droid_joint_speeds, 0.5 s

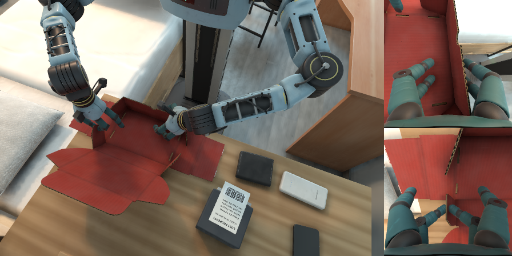R joints 72 32 -73 80 74 -94 -45, 539 -161 64, 0 0 -100, 0 100 0, 112, tips 19 -66 131, 19 63 132, -19 8 125, -19 -7 126. L joints 75 38 -94 93 113 -56 39, 442 19 34, -17 -61 -77, -98 10 14, 50, tips 19 33 131, 19 -33 131, -19 -34 131, -19 33 131. Torso joints 650. Base. Camera 759 210 699, -44 -13 -89, -36 93 4

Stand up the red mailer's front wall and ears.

[-0.06, 0.03, -0.01, 0.22, -0.02, -0.01, 0.18, 0.00, 0.000, 0.000, 0.000, 0.000, 0.003, 0.000, 0.000, 0.000, 0.000, 0.000, 0.000, 0.000, 0.00, 0.00, 0.00, 0.00, 0.00, 0.00, 0.00, 0.56, 0.000, 0.000, 0.000, 0.000, 0.000, 0.000, 0.000, 0.002, -0.001, 0.000, 0.001, -0.002, 0.000, 0.000, 0.000, 0.000]
